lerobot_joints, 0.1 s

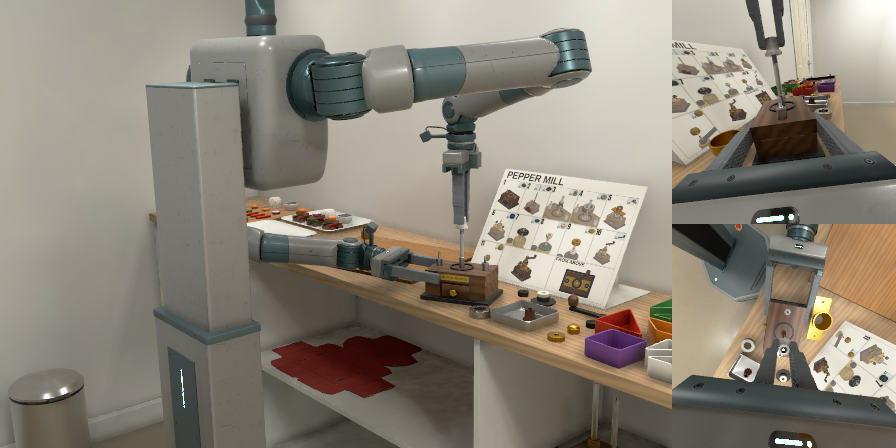R joints 97 31 -112 117 87 -71 -29, 511 -120 197, 0 0 -100, 91 42 0, 20. L joints 7 23 -46 97 109 -21 90, 492 -78 58, 40 -91 -8, -92 -40 0, 100. Torso joints 879. Base. Camera -842 -1400 607, 59 78 -22, 79 -61 -3
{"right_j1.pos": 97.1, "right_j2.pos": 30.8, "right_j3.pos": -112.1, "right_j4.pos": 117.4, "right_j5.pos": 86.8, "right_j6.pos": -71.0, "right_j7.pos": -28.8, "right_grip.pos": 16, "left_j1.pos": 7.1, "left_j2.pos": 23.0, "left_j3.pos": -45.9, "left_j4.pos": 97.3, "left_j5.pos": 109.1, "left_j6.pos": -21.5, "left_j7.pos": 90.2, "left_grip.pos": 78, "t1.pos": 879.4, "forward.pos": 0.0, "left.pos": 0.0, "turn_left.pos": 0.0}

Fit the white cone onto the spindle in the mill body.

{"right_j1.pos": 96.6, "right_j2.pos": 30.7, "right_j3.pos": -112.3, "right_j4.pos": 117.2, "right_j5.pos": 86.2, "right_j6.pos": -70.7, "right_j7.pos": -28.7, "right_grip.pos": 6, "left_j1.pos": 7.3, "left_j2.pos": 23.1, "left_j3.pos": -46.4, "left_j4.pos": 97.5, "left_j5.pos": 108.5, "left_j6.pos": -20.5, "left_j7.pos": 91.0, "left_grip.pos": 70, "t1.pos": 879.4, "forward.pos": -0.1, "left.pos": 0.0, "turn_left.pos": 0.0}
